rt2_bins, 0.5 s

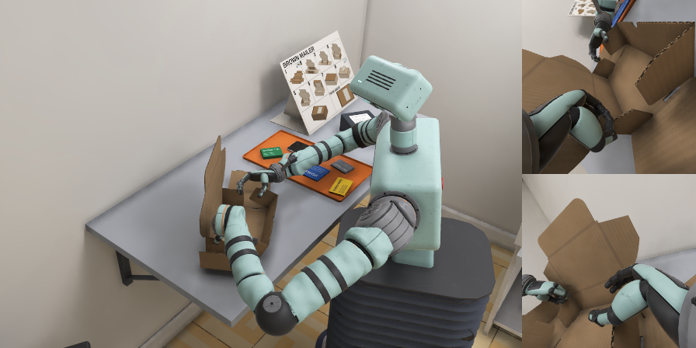R 475 -87 84, 4 98 -19, 99 -2 13, 44, tips 15 10 105, 17 67 105, 3 68 105. L 519 125 67, 34 3 -94, -27 96 -7, 0, tips 12 -36 89, 16 -42 90, 6 -38 52. Base. Camera 133 1171 1098, 19 -79 -59, -97 -24 0

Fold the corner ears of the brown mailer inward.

0 149 133 115 128 128 128 119 126 129 128 128 128 128 128 128 128 128 128 128 128 128 128 254 128 128 128 128 128 128 128 128 128 128 128 128
